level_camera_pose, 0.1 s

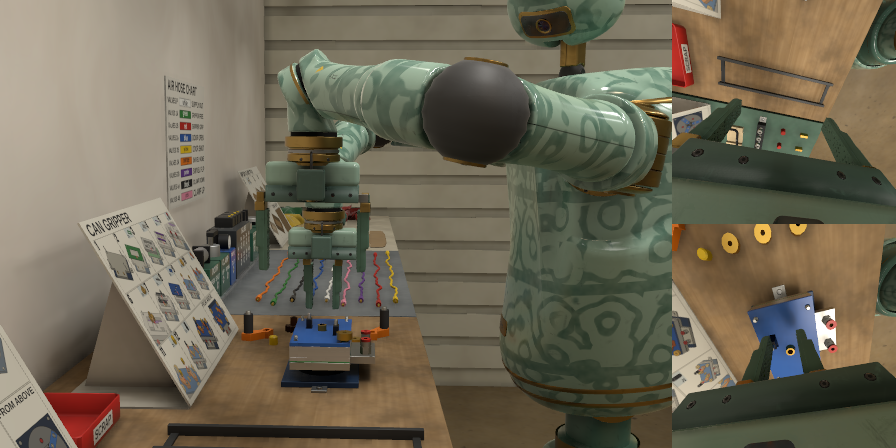R -21 271 1196, -1 100 -1, 100 1 -6, 33. L -28 152 891, -1 100 -1, 100 1 -5, 108. Base. Camera 384, 0 12 99, 100 0 0
R495568549499600499600501494033 L493538473499600499600501495108 B500500500

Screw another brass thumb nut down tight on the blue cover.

R491571560499600500599501510033
